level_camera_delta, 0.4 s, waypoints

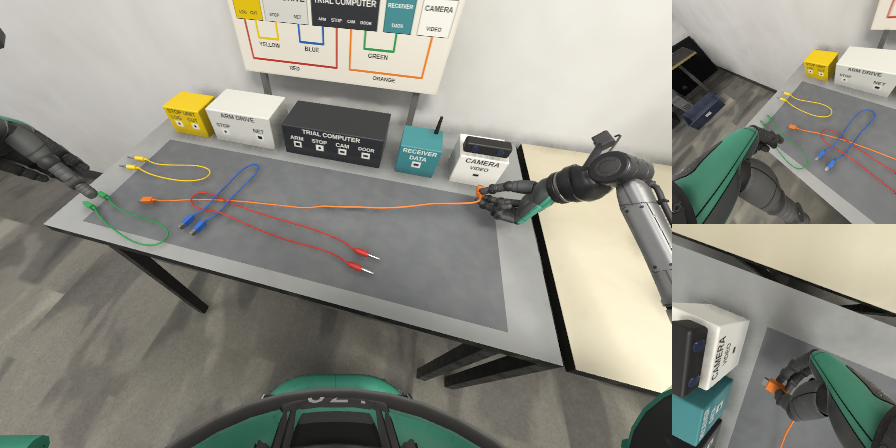R 342 438 412, -73 37 57, 39 92 -11, 5, tips 18 46 122, 24 69 127, 4 62 127, -10 40 67, -21 39 61. L -404 286 301, 32 95 4, 70 -21 -68, 96, tips 15 12 123, 21 -106 124, 4 -106 125, -13 -107 122, -28 -104 102. Base. Head 0 49. Camera 526, 0 80 59, 100 0 0

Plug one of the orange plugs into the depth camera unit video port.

R498499500500500500495t500514493i499491498m500490496r500500500l500500500 L498501500500500500500t500500500 B500496500 E500500
